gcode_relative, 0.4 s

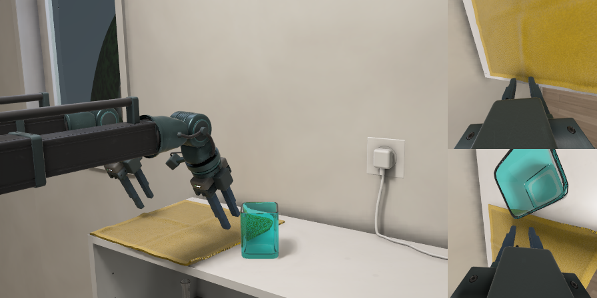R 725 439 1005, 34 34 -87, -62 -62 -49, 27. L 535 629 1004, 34 33 -88, -62 -62 -48, 27. Camera 606 -622 1362, 10 98 -19, 99 -11 -3

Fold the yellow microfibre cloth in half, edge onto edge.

T1 G91 G1 X-0.3 Y-0.3 Z-8.7
T2 G91 G1 X0.1 Y0.5 Z-8.5
